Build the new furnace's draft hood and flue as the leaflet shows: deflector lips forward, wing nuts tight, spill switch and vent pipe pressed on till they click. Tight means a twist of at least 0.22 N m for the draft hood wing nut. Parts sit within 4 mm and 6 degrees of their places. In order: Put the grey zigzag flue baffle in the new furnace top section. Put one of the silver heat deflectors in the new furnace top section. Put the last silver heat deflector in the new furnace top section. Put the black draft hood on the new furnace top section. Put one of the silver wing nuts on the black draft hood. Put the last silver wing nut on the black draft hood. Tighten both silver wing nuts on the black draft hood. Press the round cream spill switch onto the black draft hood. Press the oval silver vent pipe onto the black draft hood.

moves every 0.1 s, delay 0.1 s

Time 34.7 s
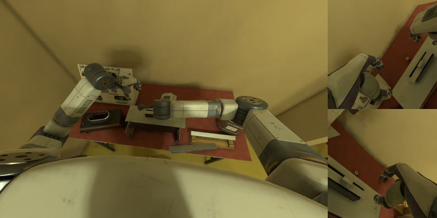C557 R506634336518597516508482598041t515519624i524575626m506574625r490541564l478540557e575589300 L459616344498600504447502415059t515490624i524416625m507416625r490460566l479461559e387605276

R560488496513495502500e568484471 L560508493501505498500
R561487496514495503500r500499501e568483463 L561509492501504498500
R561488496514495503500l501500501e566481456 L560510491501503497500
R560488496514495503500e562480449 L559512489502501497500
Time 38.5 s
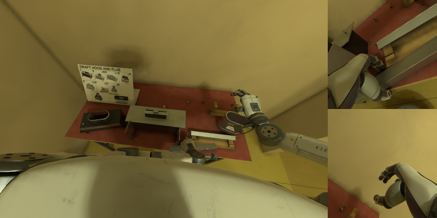C557 R589616334497570571496429570041t515519624i524575626m506574625r490540566l479540559e639558229 L538691289500600500507500400060t515491624i524416625m507415625r490460566l478461560e457631264

Lt500494500i500505500m500505500
hold
Li500505500m500505500
Lt500496500i500505500m500505500
Lt500496500i500505500m500505500
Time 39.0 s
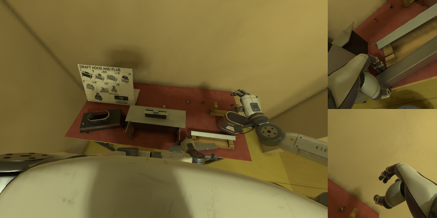C557 R589616334497570571496429570041t515519624i524575626m506574625r490540566l479540559e639558229 L538691289500600500507500400050t515485624i524421625m507421625r490460566l478461560e457631264

Lt500496500i500505500m500505500
Lt500496500i500505500m500505500
Lt500496500i500501500m500505500
Lt500493499i500503499m499503499
Lt501479495i499509498m499508497r500500498l501499498
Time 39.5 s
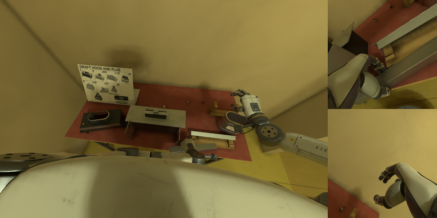C557 R589616334497570571496429570041t515519624i524575626m506574625r490540566l479540559e639558229 L538691289500600500507500400040t515481624i524426625m506426625r490460566l479461559e457631264

Lt503467490i498516496m499514495r500500497
Lt503465489i498517496m500516494l501500497
Lt503465488i498519495m500518494r500500497l501500497
L500499500t503466489r500500497
L500494499r500500497l500500498
L499490499t503470490i499512497m499514495r500500497l500500498e498499504
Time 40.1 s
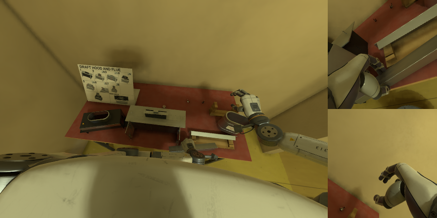C557 R589616334497570571496429570041t515519624i524575626m506574625r490540566l479540559e639558229 L538690289500600500507500400033t515478624i523431624m507429625r490460562l479460556e457631264

L500484498t503476493i500510498m499511496l500500498e498499505
L500480497t503479494i500509498m499510496r500499498l500499498
L500478496t502485496i500507499m499508497
L500478497t502491498i500504499m499506498r500498500l500499500
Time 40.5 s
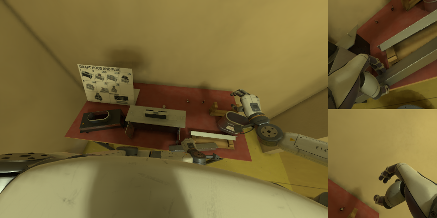C557 R589616334497571571496429570041t515519624i524575626m506574625r490540566l479540559e639558229 L538685288500600500507500400033t515477624i523430625m507428625r490460559l479460553e456631265

L500480497t501497500i500501500m500503499r500499501l500500501
L500482498r500500502l500500502
L500488498r500500503l500501503
Lt500492499i500503500m500505499
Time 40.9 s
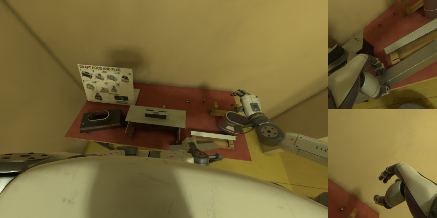C557 R589616334497570571496429570041t515519624i524575626m506574625r490540566l479540559e639558229 L538677287500600500507500400035t515478624i523430625m506428625r490459559l478460554e456631265

L500500500t500492499i500504500m500505500
Lt500493499i500505500m500504500l501500500
Lt500500501i500502501m500502501r500501504l501501504
Lt499500501i500503501m500503501
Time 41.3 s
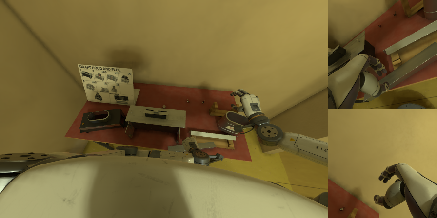C557 R589616334497570571496429570041t515519624i524575626m506574625r490540566l479540559e639558229 L538676287500600500507500400021t516470623i523434625m506434624r490459562l478460556e456631265

Lt499500501i500504500m500504501
Lt500497500i500506499m500505500
Lt500496500i500506500m500505500
Lt500496500m500505500
